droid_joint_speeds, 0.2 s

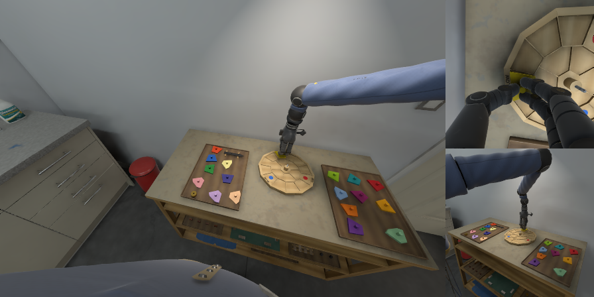R joints 105 18 -126 87 -60 15 -35, 853 -89 59, 0 0 -100, -97 -24 0, 0, tips 0 -11 175, 15 10 177, -15 9 177. Torso joints 707. Base. Camera 134 25 706, 66 25 -70, 35 -94 0

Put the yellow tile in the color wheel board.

[-0.04, 0.00, 0.02, -0.03, -0.01, -0.01, 0.13, 1.00, 0.000, 0.000, 0.000, 0.000, 0.000, 0.000, 0.000, 0.000, 0.000, 0.000, 0.000, 0.000, 0.00]
